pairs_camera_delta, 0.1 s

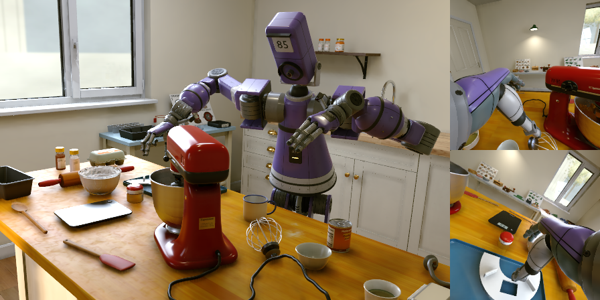R -274 16 1785, -12 99 -3, -75 -11 -66, 83, tips 15 -2 125, 24 96 126, 6 95 125, -10 40 66. L 195 -11 1241, -64 76 10, 31 14 94, 96, tips 15 12 123, 21 -105 125, 4 -106 126, -12 -107 122. Base. Camera 587, 3 -97 -23

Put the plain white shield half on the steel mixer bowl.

R: position x=-5 y=+11 z=+54 rotation rx=+9.3 ry=+6.8 rz=-1.7 thumb thumb_x=+0 thumb_y=+0 thumb_z=+0 middle middle_x=+0 middle_y=+0 middle_z=+0 ring ring_x=+0 ring_y=+0 ring_z=+0 | L: position x=+0 y=+0 z=+0 thumb thumb_x=+0 thumb_y=+1 thumb_z=+0 index index_x=+0 index_y=-1 index_z=-1 middle middle_x=+0 middle_y=+0 middle_z=+0 ring ring_x=-1 ring_y=+0 ring_z=+0 | base forward=+0 left=+0 turn_left=+0.0
